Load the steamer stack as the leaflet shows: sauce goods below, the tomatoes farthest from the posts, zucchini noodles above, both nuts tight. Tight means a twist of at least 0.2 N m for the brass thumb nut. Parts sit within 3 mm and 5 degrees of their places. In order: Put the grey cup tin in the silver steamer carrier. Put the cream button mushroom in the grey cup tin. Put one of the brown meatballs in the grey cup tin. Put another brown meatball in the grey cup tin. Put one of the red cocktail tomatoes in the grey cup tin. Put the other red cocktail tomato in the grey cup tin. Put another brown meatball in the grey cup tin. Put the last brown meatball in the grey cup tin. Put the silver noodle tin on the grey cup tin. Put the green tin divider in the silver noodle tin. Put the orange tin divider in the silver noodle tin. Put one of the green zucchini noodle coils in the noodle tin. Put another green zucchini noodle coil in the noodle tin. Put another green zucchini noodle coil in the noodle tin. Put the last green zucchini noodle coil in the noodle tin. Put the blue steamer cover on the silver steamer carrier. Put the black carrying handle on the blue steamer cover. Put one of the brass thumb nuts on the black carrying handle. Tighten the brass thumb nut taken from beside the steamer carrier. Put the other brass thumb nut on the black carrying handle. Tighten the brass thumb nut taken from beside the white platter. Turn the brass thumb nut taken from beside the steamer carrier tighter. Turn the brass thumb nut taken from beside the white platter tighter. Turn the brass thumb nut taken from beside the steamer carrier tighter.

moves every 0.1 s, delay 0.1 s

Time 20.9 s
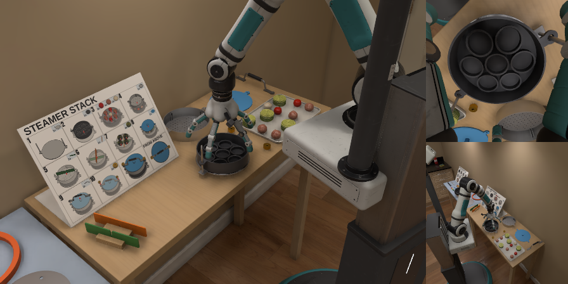C537 R505708527500600500424500565158t500387632i606465634m564589634r436587635l399467636e562563504

Rt500497497i491503506m503504496r498503498l509503505
Ri491503505r498503498l509503504
Ri491503505l509503504
Ri491503505r499502499l509503504
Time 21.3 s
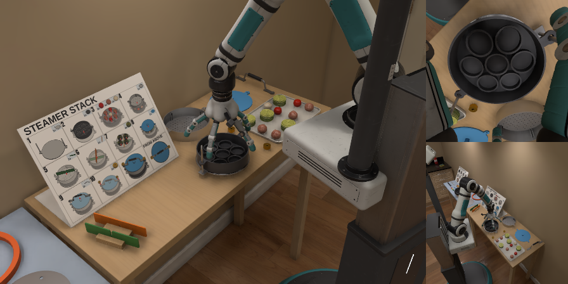C537 R505708527500600500424500565158t500382627i596469640m567592632r434591632l410471642e562563504

Ri491503504m502502498r499502498l509503503
Ri491503504r498502498l509503503
Ri491503504r498502498l509503503
Ri491503503m501502498r498502498l510503502
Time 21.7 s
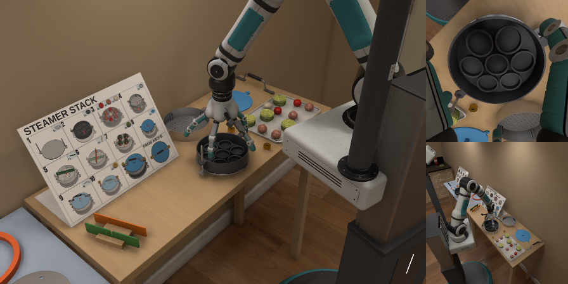C537 R505708527500600500424500565158t500382627i585472645m568593631r433592631l421474646e562563504

Ri490503503r499502498l510503502
Ri490503503l510503502
R502497500i490503502l510503501
R502490501500501500500i490503502l510503501
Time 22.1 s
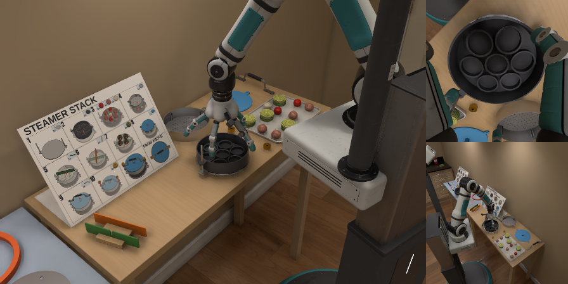C537 R505708527500600500424500565158t500382627i574476648m567593631r432593631l432478648e562563504

R502482502500502500500i490503502l510503501
R504476506500503500500i490503501l510503500
R508474510500505500500i490503501l509503500
R511475516500506500500i490503501l509503500
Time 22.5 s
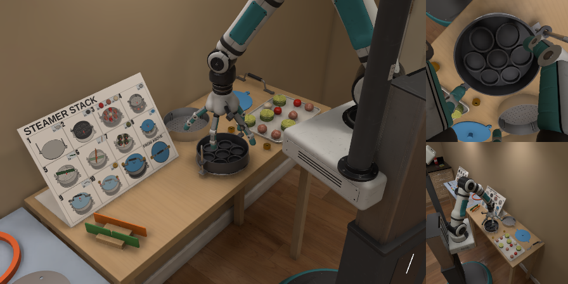C537 R506700529500600500427500568158t500382627i562479650m567593631r432593631l444481649e569559502

R513478521500506500500i490503500l509503500
R516482527500506500500i490503500l508503500
R519486531500507500500i490503499l508503499
R522490536500509500500i491503499l507503499
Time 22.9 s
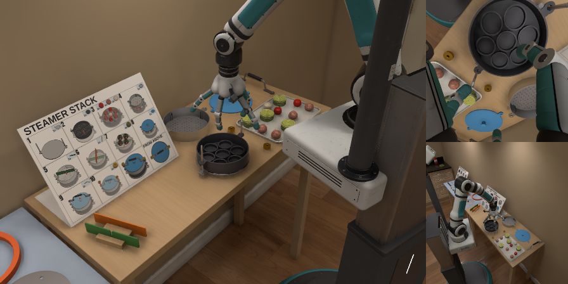C537 R512691539500600500433500575158t500381627i551483651m567593631r432593631l453485649e576557503

R524494540501510500500i491503499l507502500
R525497543501510499500i491503498l506502500
R526500544500511499500i491503498l506502500
R526503544500511500500i492503498l506502499
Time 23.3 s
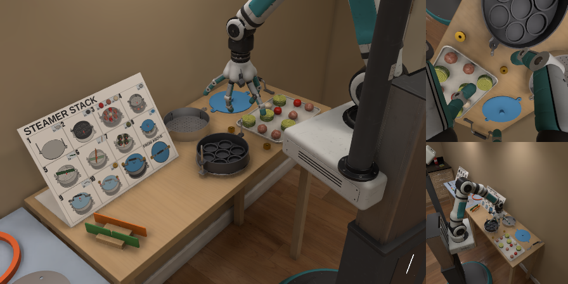C537 R522689557500600500446500584158t500381627i540487649m567593631r432593631l461487648e579557509

R526506544501511500500i493503499l506502499
R526509544501511500500i494502499l506502499
R526512543501511500500i494502499l506502499
R525516540501511499500i494502499l506502499
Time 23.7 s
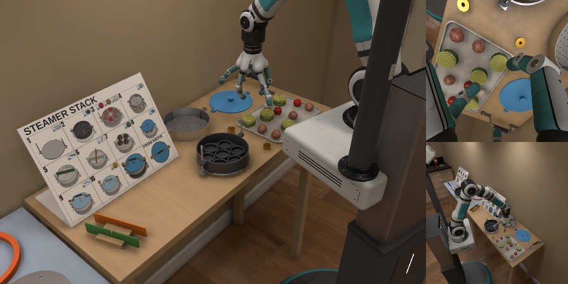C537 R533693577499600499461500592158t500381627i532489647m567593631r432593631l468489648e579561520

R523520538501510499500i494502499l506502499
R522523536501509500500
R520526533501509500500l503501500
R518526529501508500500
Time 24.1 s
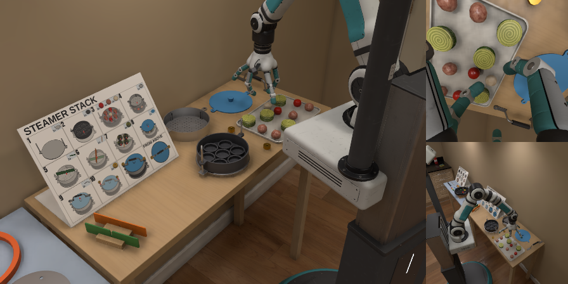C537 R542702594500600500475500597158t500381627i526491646m567593631r432593631l474491647e578568533

R516524525501506500500
R513520521501505500500
R510517515
R507514509500501500500
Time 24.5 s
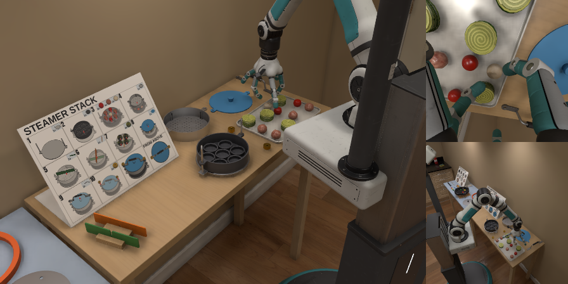C537 R548712605500600500484500599158t500381627i526492646m567593631r432593631l475492647e578576542

R504510505
R502505502
hold
hold
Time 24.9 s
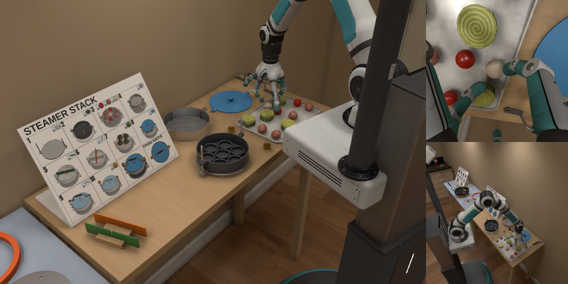C537 R550717607500600499484501599158t500381627i526492646m567593631r432593631l475492647e577578545

R501503500
R501508500
R501511500
R502511500
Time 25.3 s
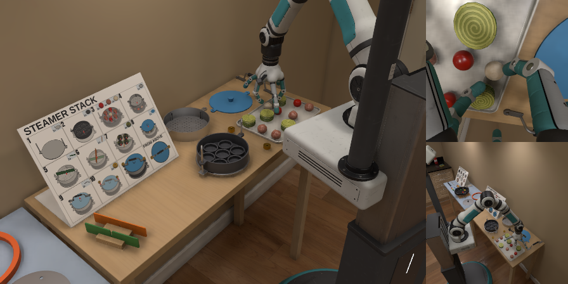C537 R550720607500600500484500599158t500381627i526492646m567593631r432593631l475492647e577580546

R502508500
R501505499
hold
hold
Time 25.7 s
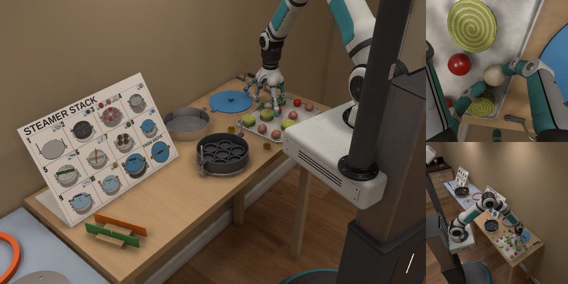C537 R550723607500600500484500599158t500381627i526492646m567593631r432593631l475492647e576581548

hold
Ri494502501l506502500
hold
Ri494502500
hold
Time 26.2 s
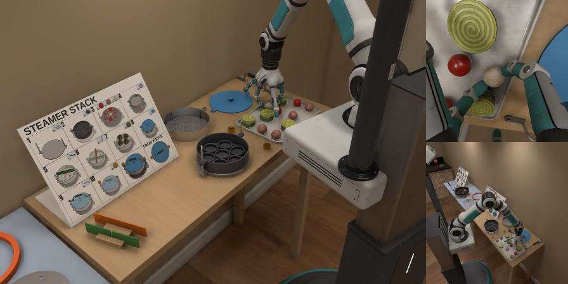C537 R550722607500600500484500599158t500381627i522493648m567593631r432593631l478493647e576581548

Ri494502498l505501499
Ri493502497l506501498
Ri491502496l508502496
Ri490502495l510502495
Ri489501495
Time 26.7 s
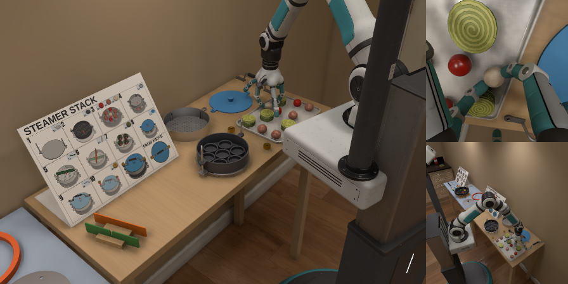C537 R550722607500600500484500599158t500381627i521494647m567593631r432593631l479494647e576581548

Ri488500494l511500494
hold
hold
R499491497
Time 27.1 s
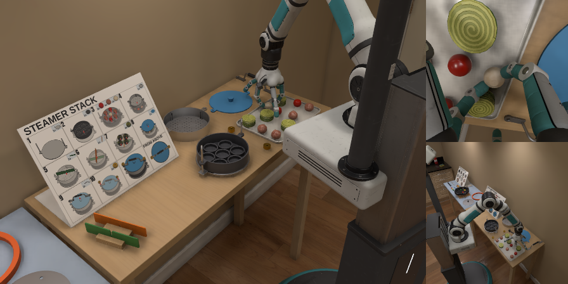C537 R550723607500600500484500599158t500381627i520494647m567593631r432593631l479494647e576581548

R497481493
R494471487501501500500
R491464482
R488460478500501500500
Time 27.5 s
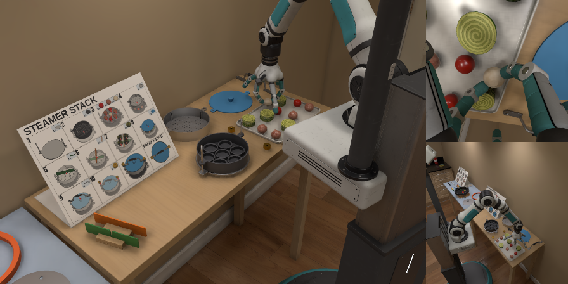C537 R548713603500600501485499599158t500381627i520494647m567593631r432593631l479494646e577573539

R486459475
R485462472499501500500
R484466470499501500500
R482472467499501500500
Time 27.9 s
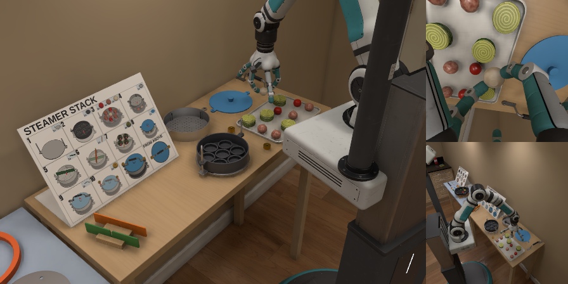C537 R541696592500600501486499599158t500381627i520494647m567593631r432593631l479494646e580563525

R480478463499501500500
R478484459500501500500
R477489457500502500500
R476495455
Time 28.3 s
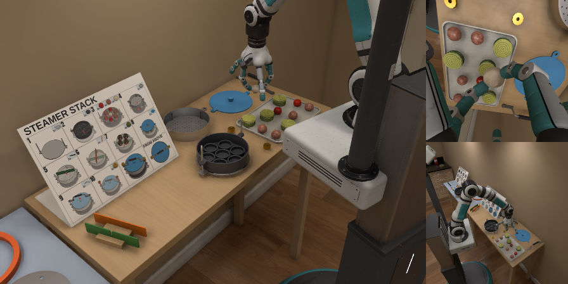C537 R531688575500600501488499599158t500381627i520494647m567593631r432593631l479494646e580558513

R475500454499501501500
R474505455499501501500
R476510456
R478517458499501500500
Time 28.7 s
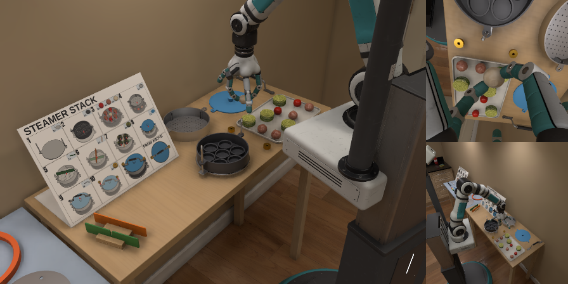C537 R520689555500600501490499600158t500381627i520494647m567593631r432593631l479494646e577557506

R480522462499502501500
R482527467
R485530470
R487530475500501500500
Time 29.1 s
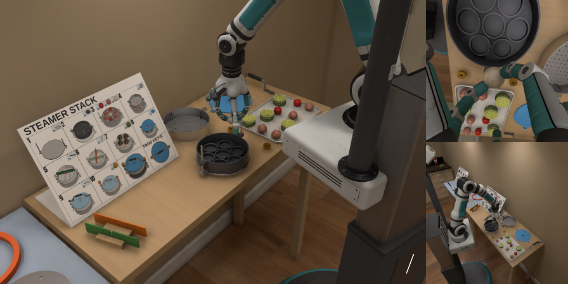C537 R511700539500600500492500600158t500381627i520494647m567593631r432593631l479494646e568560506

R489528479
R492524484
R495519488
R498514493
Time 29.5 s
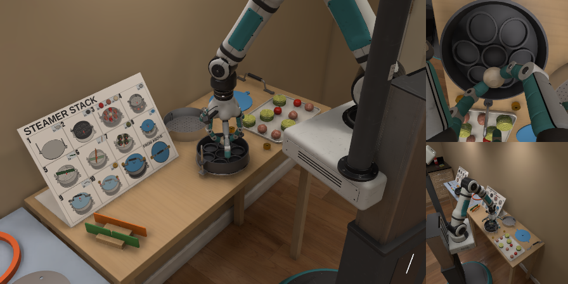C537 R506712530501600501493499600158t500381627i520494647m567593631r432593631l479494646e558566506

R499510496
hold
R501500500
R501499500500500501500
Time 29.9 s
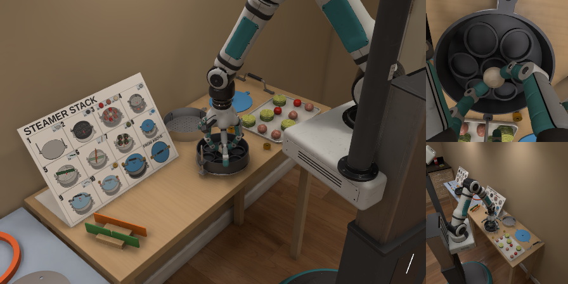C537 R505715529501600500493500600158t500381627i520494647m567593631r432593631l479494646e556567507

hold
hold
R502503500
R502506500
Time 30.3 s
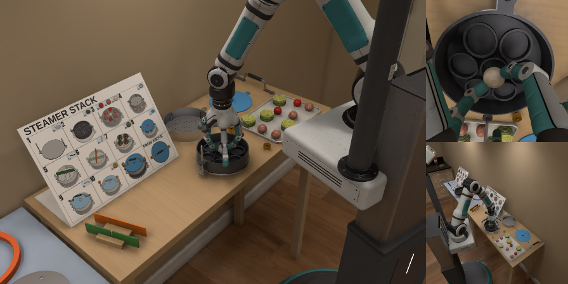C537 R505716529500600500493500600158t500381627i520494647m567593631r432593631l479494646e556567507

R501507500
R501505499
R501502499
hold
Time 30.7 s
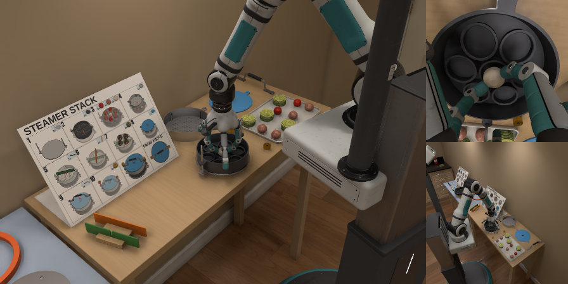C537 R505719528500600500493500600158t500381627i520494647m567593631r432593631l479494646e554569507

hold
Ri505498500l495498500
hold
Ri506498499l494498499
Ri505499500l495499500
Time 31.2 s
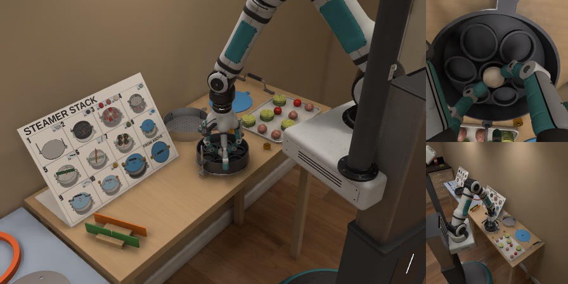C537 R505719528500600500493500600158t500381627i523492646m567593631r432593631l476493646e554569507

Ri502500500l499499500
Ri500500501l501500501
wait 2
Rl501500500
hold
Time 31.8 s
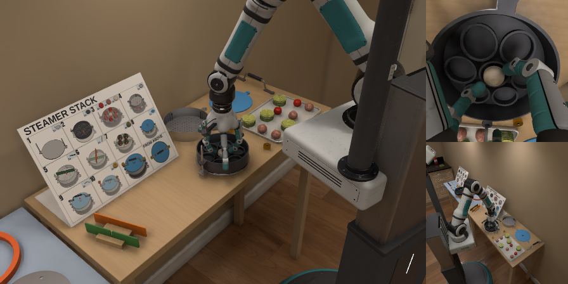C537 R505719528500600500493500600158t500381627i526492647m567593631r432593631l475492647e554569507

hold
R501492500
R501483500
R502474500
R503467500
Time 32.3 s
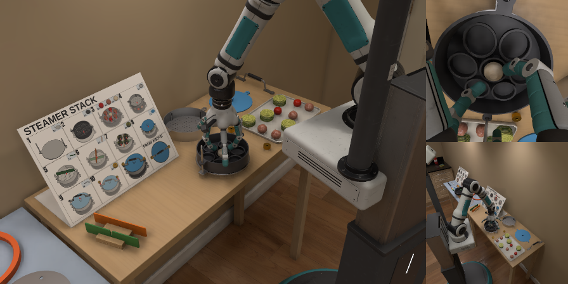C537 R505712529500600501493499600158t500381627i526492647m567593631r432593631l475492647e559565506

R504464501
R506466504500499500500
R513472511
R521479518
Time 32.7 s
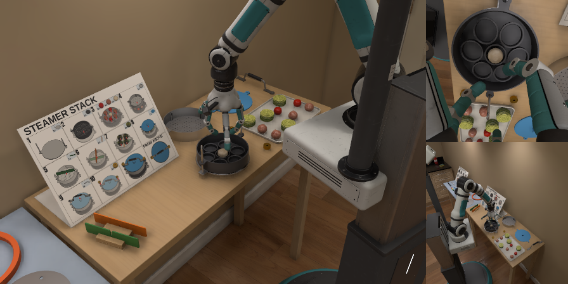C537 R508698531499600501492499600158t500381627i526492647m567593631r432593631l475492647e570559502

R529487525499499499500
R536494531
R539497535500499500500
R541499535501498500500
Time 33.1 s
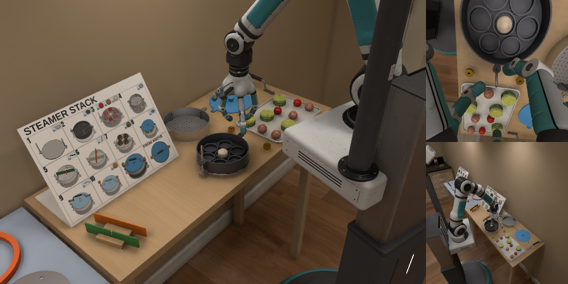C537 R522694544500600499491501600158t500381627i526492647m567593631r432593631l475492647e578556504

R541499536
R541500536501499499500
R541502536501499499500
R541505536501498499500
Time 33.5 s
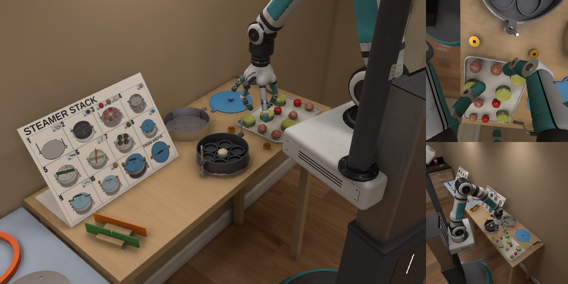C537 R540695560500600500489500599158t500381627i526492647m567593631r432593631l475492647e584556509

R540509535
R539515535500499500500
R537520533500499500500
R535524531501499499500
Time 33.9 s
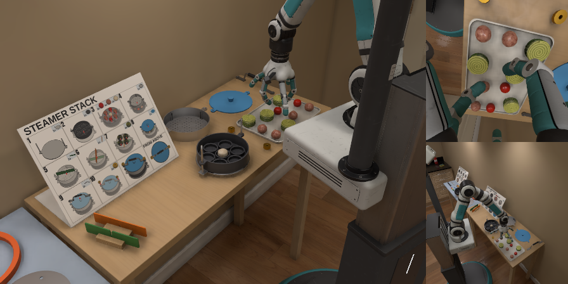C537 R556701575499600499486501599158t500381627i526492647m567593631r432593631l475492647e586559519

R532524528501499499500
R528523525
R522520520501499500500
R517517514
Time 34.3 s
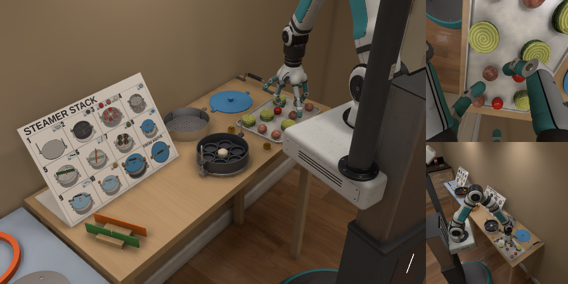C537 R568711586499600499485501599158t500381627i526492647m567593631r432593631l475492647e588565532

R512514509
R507511505
hold
hold
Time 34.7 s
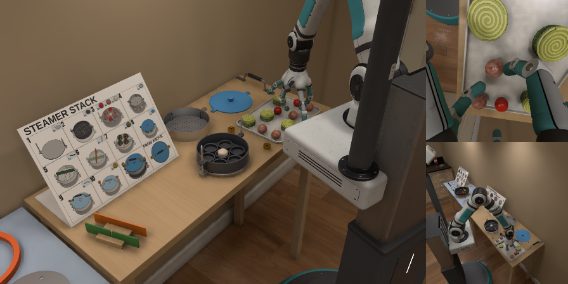C537 R571716589500600500485500599158t500381627i526492647m567593631r432593631l475492647e588568536

hold
hold
R501500500
hold
R501502500
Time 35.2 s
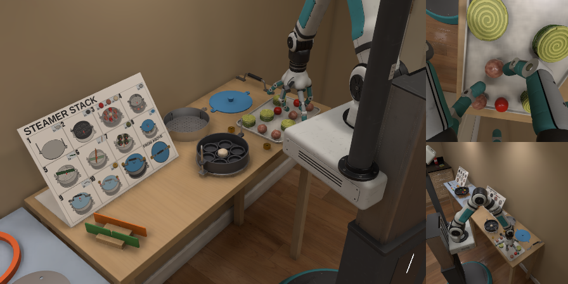C537 R571716589500600500485500599158t500381627i526492647m567593631r432593631l475492647e588568536

R500507499
R500511499
R501511500
R501509500
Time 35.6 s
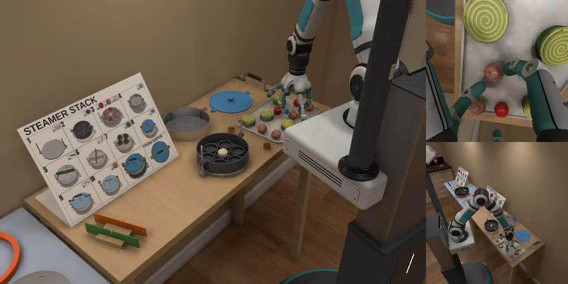C537 R571720589500600500485500599158t500381627i526492647m567593631r432593631l475492647e587570539

R501507500
R501504499
hold
hold
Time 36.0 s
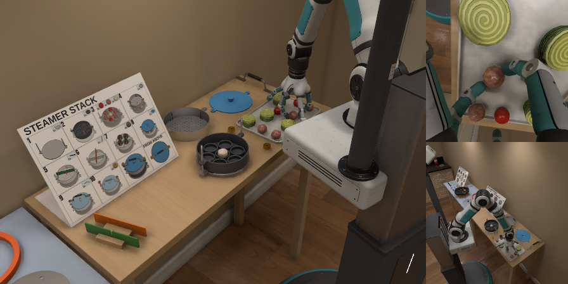C537 R571723589500600500485500599158t500381627i526492647m567593631r432593631l475492647e587572541

Ri494502500l506502500
hold
hold
Ri495501499l505501499
Ri492502497l507501498
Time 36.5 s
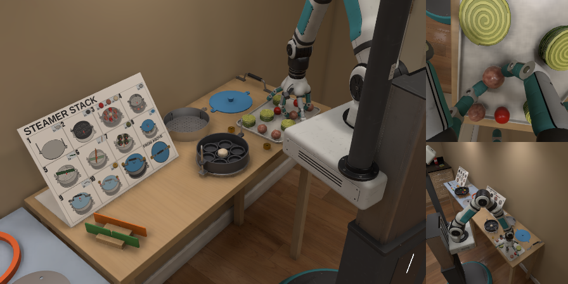C537 R571723589500600500485500599158t500381627i522493648m567593631r432593631l478493648e587571541

Ri490502496l509502497
Ri489502495l510502496
Ri488501495l511501495
Ri487501494l512501494
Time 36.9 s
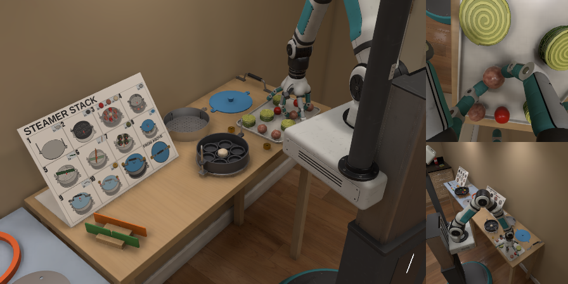C537 R571723589500600500485500599158t500381627i521494647m567593631r432593631l479494648e587571541

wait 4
R500500499
hold
hold
hold
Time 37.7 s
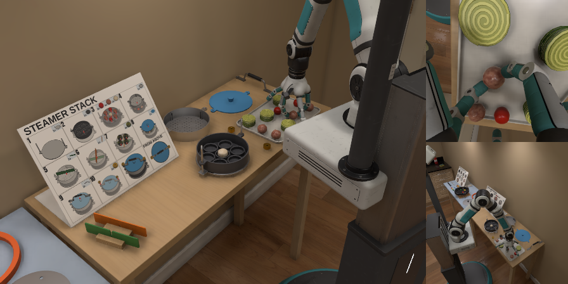C537 R571723589500600500485500599158t500381627i521494647m567593631r432593631l479494647e586572541

R498492497
R494482494
R488472489
R482465485500501500500
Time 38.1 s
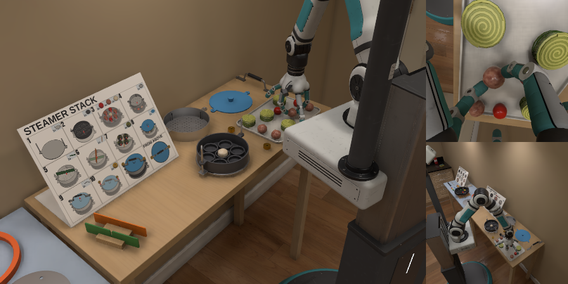C537 R568716587500600500485500599158t500381627i521494647m567593631r432593631l479494647e587567535

R476461482500502500500
R473459479500502500500
R471459477500502500500
R470462476499503500500
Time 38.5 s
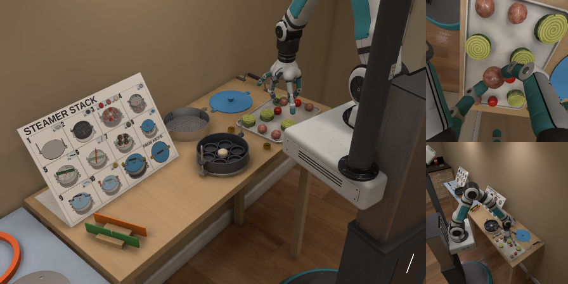C537 R556698578500600501488499599158t500381627i521494647m567593631r433593631l479494647e587558518

R468469475499503500500
R465476473499502501500
R461485470499502501500
R458492468499503500500
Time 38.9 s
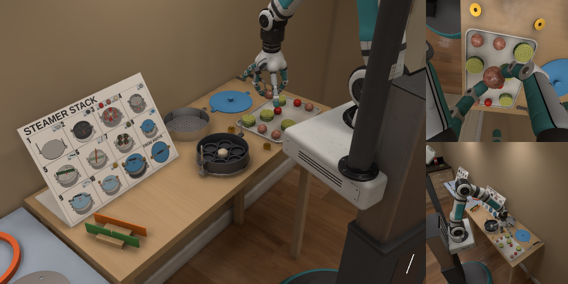C537 R541688566500600501492499600158t500381627i521494647m567593631r433593631l479494647e587555508

R457497468500503500500
R457499468500502501500
R459501468499502501500
R461503470499502501500
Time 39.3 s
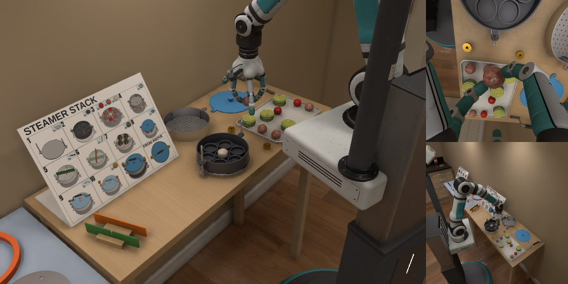C537 R522687551501600501496499600158t500381627i521494647m567593631r433593631l479494647e580556505

R467508475499502501500
R474516480499502501500
R482525486500502501500
R489533491500502501500
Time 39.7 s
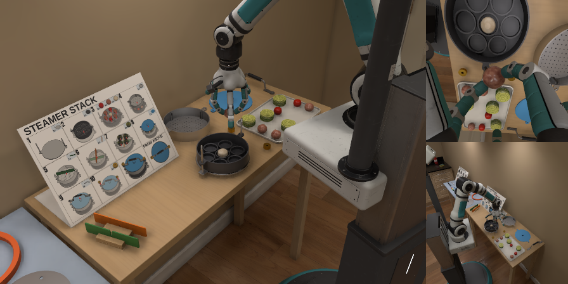C537 R509694542501600500499500600158t500381627i521494647m567593631r433593631l479494647e571559506

R496536496
R500536499500501501500
R502531500
R502524500
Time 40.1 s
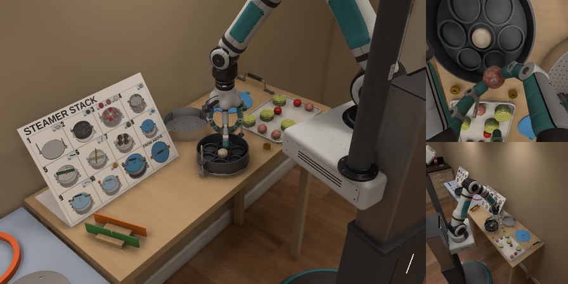C537 R508710541500600500501500600158t500381627i521494647m567593631r433593631l479494647e561565511

R501517500
R501511500
R502505500
R502501499
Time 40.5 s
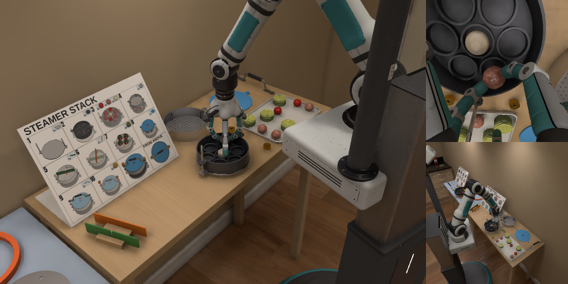C537 R508716541500600500501500600158t500381627i521494647m567593631r433593631l479494647e557568513

hold
hold
R501502500
R501506501
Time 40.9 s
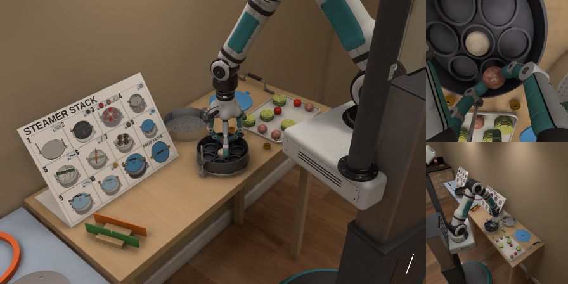C537 R508716541500600500501500600158t500381627i521494647m567593631r433593631l479494647e557569513

R501506501
R502504500
R502502500
hold
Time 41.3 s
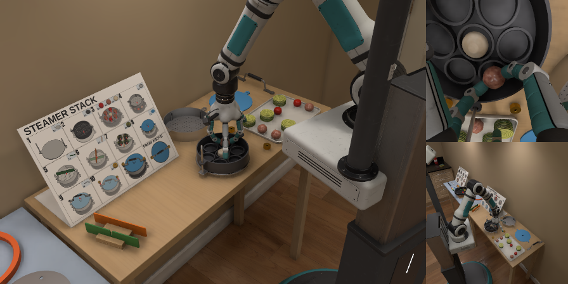C537 R508719542500600500501500600158t500381627i521494647m567593631r433593631l479494647e556570514

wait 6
Ri506498500l497499500
Rl495498500
Rl494498500
Ri504499500
